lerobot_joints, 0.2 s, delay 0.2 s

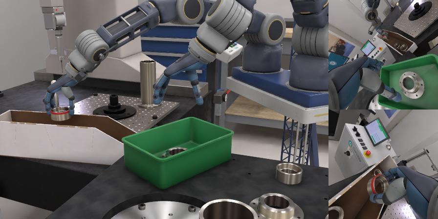R joints -9 71 3 42 142 -42 -119, 952 -60 140, 0 0 -100, 88 -48 0, 51, tips 13 9 105, 18 73 105, 3 72 105, -11 66 102. L joints 18 31 -8 105 62 41 -107, 708 252 234, 0 0 -100, -82 57 0, 81, tips 13 8 104, 18 -87 105, 3 -87 106, -11 -88 102. Torso joints 515. Camera 1032 1000 481, -34 -89 -32, -93 36 -1
{"right_j1.pos": -9.0, "right_j2.pos": 70.5, "right_j3.pos": 2.9, "right_j4.pos": 42.5, "right_j5.pos": 142.4, "right_j6.pos": -42.3, "right_j7.pos": -119.4, "right_grip.pos": 63, "right_thumb_x.pos": 12.6, "right_thumb_y.pos": 9.2, "right_thumb_z.pos": 104.6, "right_index_x.pos": 17.9, "right_index_y.pos": 72.5, "right_index_z.pos": 105.5, "right_middle_x.pos": 2.8, "right_middle_y.pos": 72.3, "right_middle_z.pos": 105.1, "right_ring_x.pos": -10.5, "right_ring_y.pos": 65.6, "right_ring_z.pos": 102.1, "left_j1.pos": 17.6, "left_j2.pos": 30.9, "left_j3.pos": -8.2, "left_j4.pos": 105.1, "left_j5.pos": 62.2, "left_j6.pos": 40.8, "left_j7.pos": -106.7, "left_grip.pos": 100, "left_thumb_x.pos": 12.9, "left_thumb_y.pos": 8.4, "left_thumb_z.pos": 103.9, "left_index_x.pos": 17.9, "left_index_y.pos": -87.0, "left_index_z.pos": 105.0, "left_middle_x.pos": 3.3, "left_middle_y.pos": -87.0, "left_middle_z.pos": 105.6, "left_ring_x.pos": -10.6, "left_ring_y.pos": -87.7, "left_ring_z.pos": 102.4, "t1.pos": 514.8}

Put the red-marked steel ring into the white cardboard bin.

{"right_j1.pos": -9.4, "right_j2.pos": 77.9, "right_j3.pos": 2.7, "right_j4.pos": 38.9, "right_j5.pos": 139.7, "right_j6.pos": -39.3, "right_j7.pos": -115.7, "right_grip.pos": 44, "right_thumb_x.pos": 14.4, "right_thumb_y.pos": 47.1, "right_thumb_z.pos": 92.8, "right_index_x.pos": 16.9, "right_index_y.pos": 47.8, "right_index_z.pos": 101.4, "right_middle_x.pos": 3.2, "right_middle_y.pos": 57.6, "right_middle_z.pos": 102.2, "right_ring_x.pos": -10.5, "right_ring_y.pos": 62.6, "right_ring_z.pos": 101.2, "left_j1.pos": 17.6, "left_j2.pos": 30.9, "left_j3.pos": -8.2, "left_j4.pos": 105.1, "left_j5.pos": 62.2, "left_j6.pos": 40.8, "left_j7.pos": -106.8, "left_grip.pos": 100, "left_thumb_x.pos": 12.8, "left_thumb_y.pos": 8.7, "left_thumb_z.pos": 104.4, "left_index_x.pos": 17.9, "left_index_y.pos": -87.5, "left_index_z.pos": 105.2, "left_middle_x.pos": 3.3, "left_middle_y.pos": -86.8, "left_middle_z.pos": 105.7, "left_ring_x.pos": -10.5, "left_ring_y.pos": -87.8, "left_ring_z.pos": 102.4, "t1.pos": 514.9}
